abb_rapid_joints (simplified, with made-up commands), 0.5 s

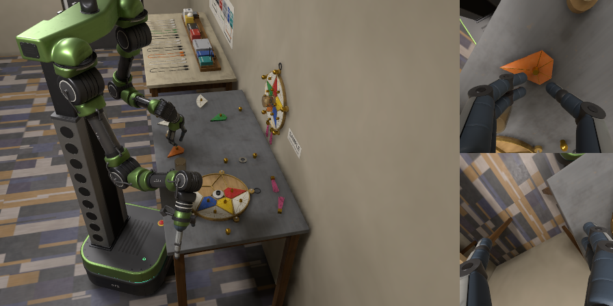R joints 20 18 101 -38 -101 -123, 520 -450 973, 0 0 -100, 0 100 0, 126, tips 0 -75 146, 12 74 147, -12 74 147. L joints -28 -33 133 -40 -98 -96, 263 203 874, 0 0 -100, 46 89 0, 27, tips 0 22 145, 12 -21 147, -12 -22 146. Torso joints 668. Base. Camera 839 -1263 2110, -15 75 -64, 97 23 4
T_ROB_R: MoveAbsJ [19.8,17.7,101.2,-38.0,-100.6,-123.1], v10, fine, tool0;
T_ROB_R: g_MoveTo 126.1;
T_ROB_R: Set_thumb [0.0,-74.9,145.6];
T_ROB_R: Set_index [11.5,73.7,146.7];
T_ROB_R: Set_middle [-11.5,73.7,146.7];
T_ROB_L: MoveAbsJ [-28.3,-33.4,133.3,-40.4,-97.8,-95.7], v10, fine, tool0;
T_ROB_L: g_MoveTo 26.8;
T_ROB_L: Set_thumb [0.0,22.4,145.3];
T_ROB_L: Set_index [11.5,-21.4,146.7];
T_ROB_L: Set_middle [-11.5,-21.7,146.5];
Set_torso [668.2];
Set_base [0.0,0.0,0.0];

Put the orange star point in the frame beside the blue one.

T_ROB_R: Set_thumb [0.0,-74.8,145.6];
T_ROB_R: Set_index [11.5,73.6,146.8];
T_ROB_R: Set_middle [-11.5,73.6,146.8];
T_ROB_L: MoveAbsJ [-28.1,-34.6,130.9,-40.1,-95.3,-93.3], v40, fine, tool0;
T_ROB_L: g_MoveTo 26.6;
T_ROB_L: Set_thumb [0.0,22.3,145.3];
T_ROB_L: Set_index [11.5,-21.3,146.8];
T_ROB_L: Set_middle [-11.5,-21.5,146.5];
Set_base [0.1,0.1,0.0];
